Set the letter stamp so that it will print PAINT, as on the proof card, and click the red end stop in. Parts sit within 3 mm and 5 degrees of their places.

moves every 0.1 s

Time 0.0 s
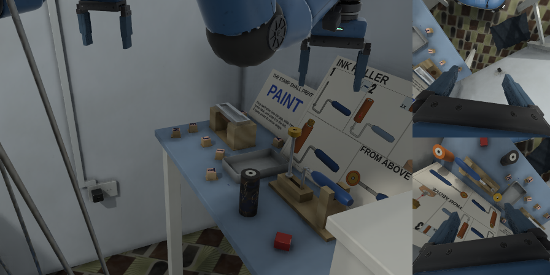C527 R562566436500600500404500528094e513526375 L442559483500600500404500528094e406523415

hold
R496499498 L501500497502500499500
R490499494500499500460 L503499492504500498460
R482502489500495500460 L504501483504497498460
R475507485500489500460 L504505474502492498460
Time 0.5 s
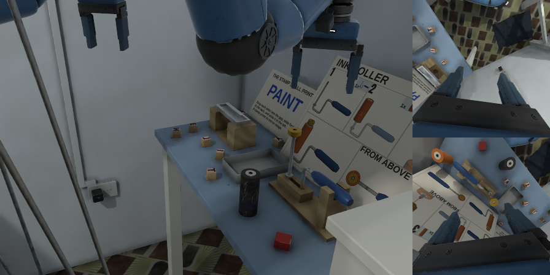C527 R558567434500600500403500524094e510528372 L443559479502600504404501526073e404525410

R468514482500483500500 L505512466500483498465
R462519480500478500460 L506518459498474499500
R460522479500476500472 L505522456497468499500
R459523480500475500500 L505524456497467500500
R459523481500475501500 L505525455497466500500
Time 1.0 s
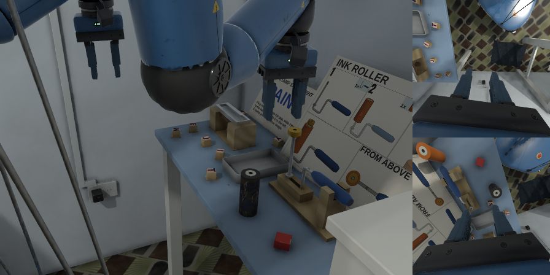C527 R537577423501600500401501483046e495534356 L446569457501600503403502477038e399532394

R460523482500476501500 L506525455498466500500
R463521483500479500500 L506525455498466501500
R469517485500484500500 L506524455498466500500
R477511489500490500500 L506522459499470500500
R484506492 L506520464499477500500
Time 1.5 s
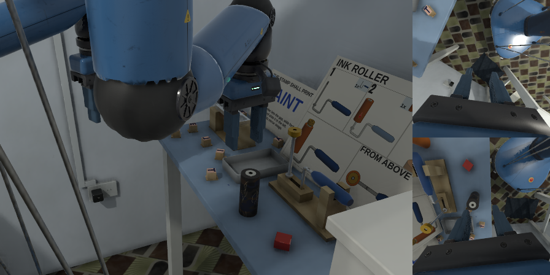C527 R518588413501600500414501450046e486534341 L450584430499600500438500422038e390534380

R491502495500499501500 L505516473499485499500
L503511482500492499500
L501506490
R500500501 L501501496
hold
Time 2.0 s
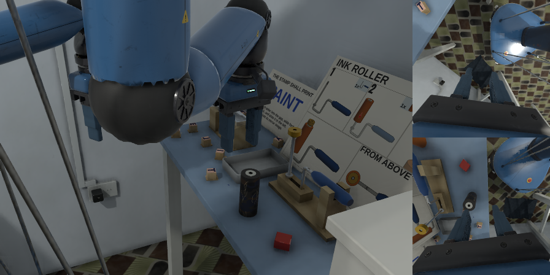C527 R517588413500600500414500449046e486534339 L451588423500600500447500415038e386535376

hold
hold
B501501497
B505504489
R500500500 B510509479
B514513469
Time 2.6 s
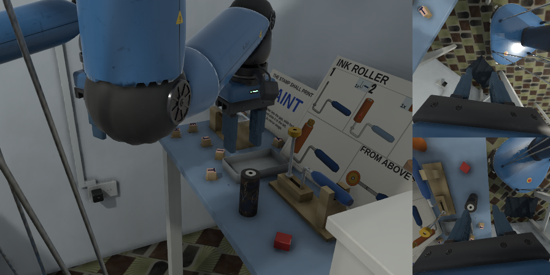C527 R518588411500600500411500454046e484534340 L453588425500600501443501418038e386535380

B518516460
L499501502 B523519451
B527523442
B530525435
L500500501 B532526431
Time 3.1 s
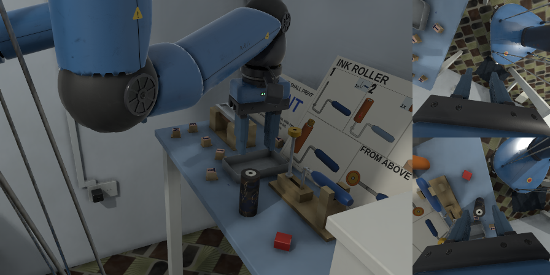C527 R525588409500600500404500474046e477534346 L464588436500600500426500432038e388535405

B534528427
B536529423
B537529422
B537529422
B535529424
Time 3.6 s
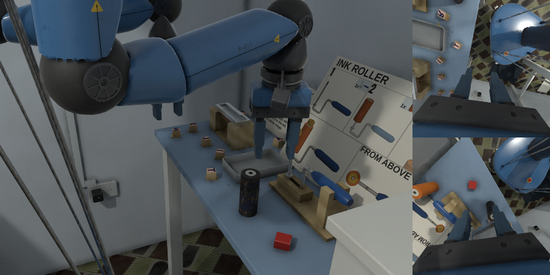C527 R532588404500600500400500500046e468534356 L480588446500600500411500454038e401535438

B534528427
B531525433
B529523438
B525521445
B521519453
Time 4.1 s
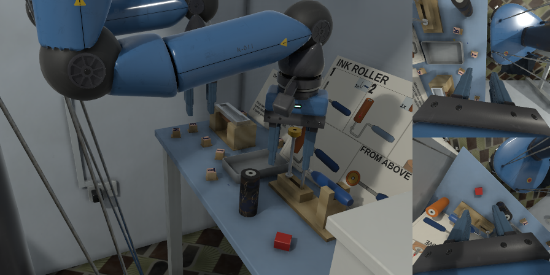C527 R538588397500600500404500527046e463534367 L499588451500600500402500480038e419535463

B517515462
B513511471
B508507482
B503503492
hold
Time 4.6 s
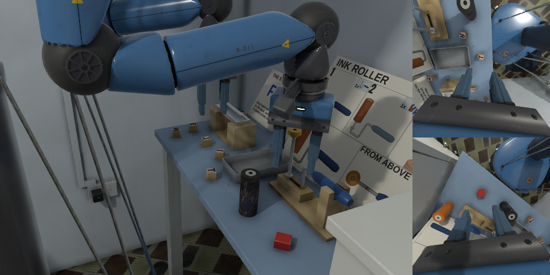C527 R539588394500600500406500535046e462534371 L505588451500600500401500488038e427535471

hold
hold
hold
hold
hold
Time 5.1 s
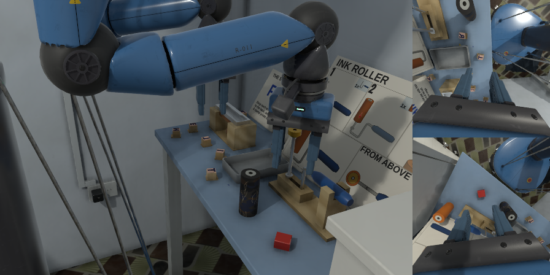C527 R538588394500600500406500534046e462534371 L504588451500600500401500487038e427535471

hold
hold
hold
R500503500e500503500 L500503500e500503500
R500510500e500510500 L500510500e500510500
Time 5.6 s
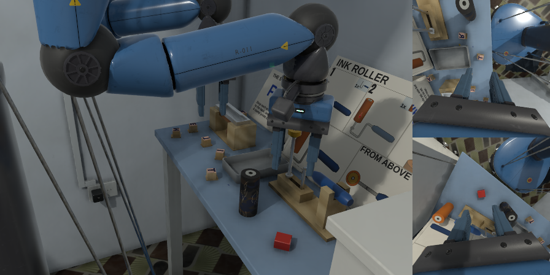C527 R538589394500600500406500534046e462535371 L504589451500600500401500487038e427535471

R500516500e500517500 L500517500e500517500
R500522500e500520500 L500522500e500520500
R500525500e500520500 L500524500e500520500
R500522500e500520500 L500522500e500520500
R500521500e500520500 L500521500e500520500
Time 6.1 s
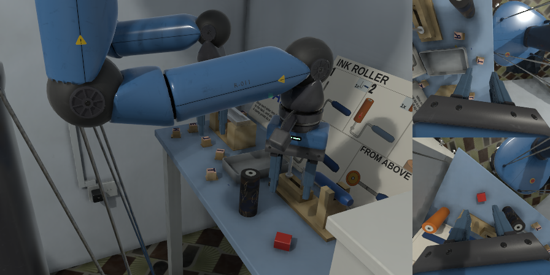C527 R539602394500600500406500534046e462545371 L504602451500600500401500487038e427545471

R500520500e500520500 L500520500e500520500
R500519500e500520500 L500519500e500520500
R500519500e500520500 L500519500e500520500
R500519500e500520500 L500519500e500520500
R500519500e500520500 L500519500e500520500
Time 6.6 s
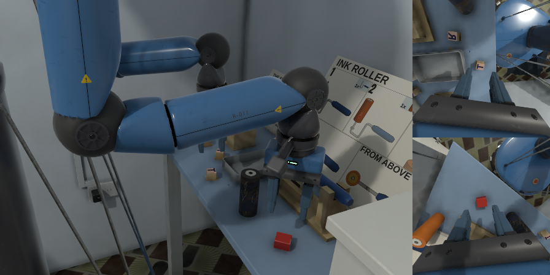C527 R539613394500600500406500534046e462556371 L504613451500600500401500487038e427557471

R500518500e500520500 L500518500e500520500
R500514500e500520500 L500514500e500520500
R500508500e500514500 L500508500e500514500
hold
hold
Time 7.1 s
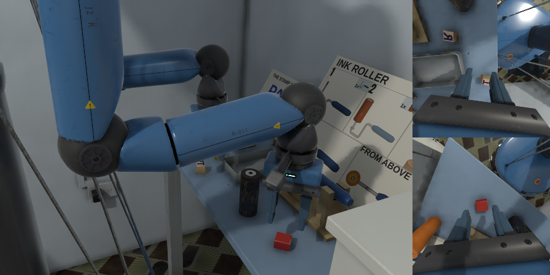C527 R539618394500600500406500534046e462565371 L504618451500600500401500487038e427565471

hold
hold
L499500501
L495499505
L489499511
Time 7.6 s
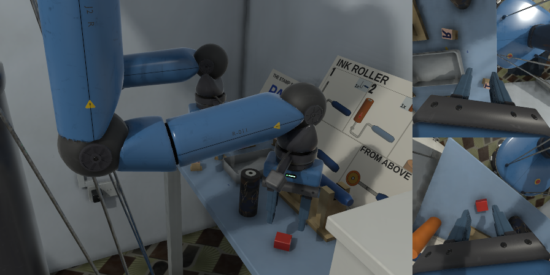C527 R539618394500600500406500534046e462564371 L503618453500600500401500487038e426565472

L482502519500501500500
L479505524500502500500
L484507520
L492507512
R500500500 L497504505
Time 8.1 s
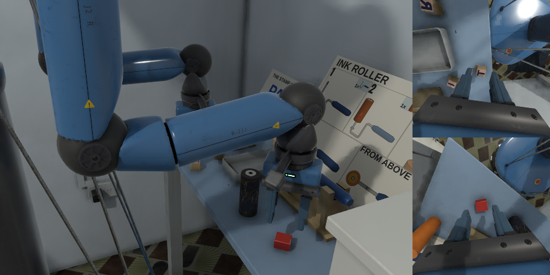C527 R538618394500600500406500534046e462564371 L495621462500600500401500489038e416564473

hold
L500500500
hold
L500501500
L500506501500501501500
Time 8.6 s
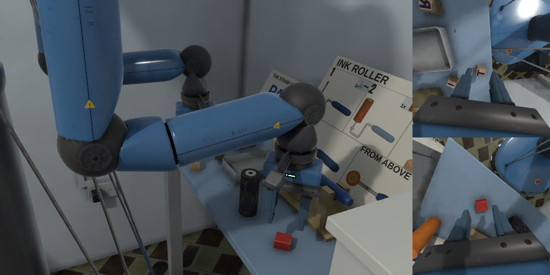C527 R538618394500600500406500534046e462564371 L495621462500600500401500489038e416564473

L499511501
L499516501500501500500
L500519501
L500515501
L500508500500500500475
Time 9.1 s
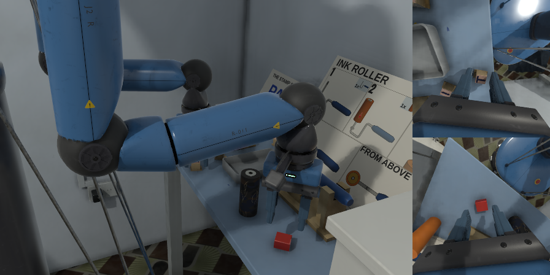C527 R538618394500600500406500534046e462564371 L495630463499600500400499491038e416564473

L500504500
L500502500
hold
hold
hold
hold
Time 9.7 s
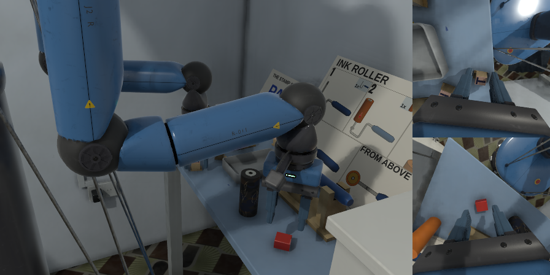C527 R538618394500600500406500534046e462564371 L495630463499600500400499491032e416564473

hold
hold
hold
L502492502
L506482506500499500500
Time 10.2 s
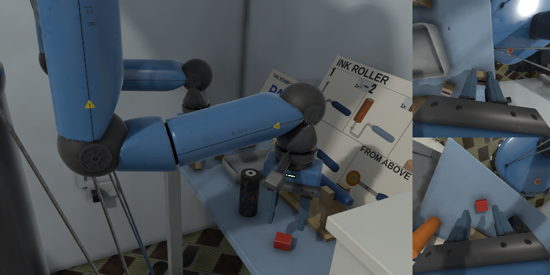C527 R538618394500600500406500534046e462564371 L496628463499600500400499491021e416564473

L513471514500494500500
L521464522501490500500
L527463531501488501500
L531466538500487501500
L532474542500486500500
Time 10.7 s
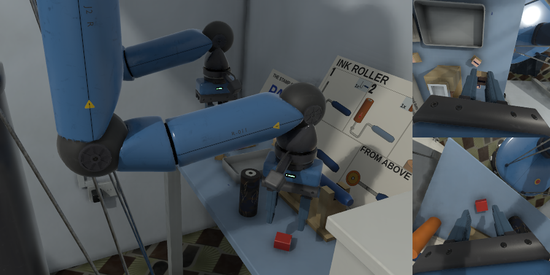C527 R538618394500600500406500534046e462564371 L507611477499600499404499473021e429565472

L533481542501487500500
L533492539501492500500
L530502534501497500500
L522506524
L513505514
